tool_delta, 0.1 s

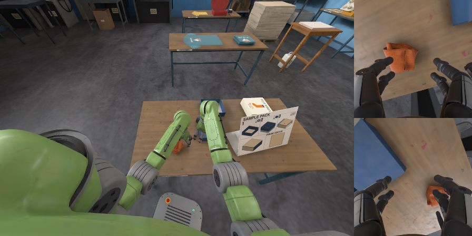R 161 689 399, 0 100 0, -54 0 -84, 90, tips 18 -53 147, 18 53 147, -18 53 147, -18 -53 147. L 28 732 366, 1 100 1, 94 0 -34, 84, tips 18 51 147, 18 -50 147, -18 -50 147, -18 50 147. Base. Camera 840, 0 79 61, 100 0 0

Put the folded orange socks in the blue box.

R500500500500500500501t500500500i500500500m500500500r500500500 L504472481500499503525t500513500i500487500m500487500r500513500 B500500500
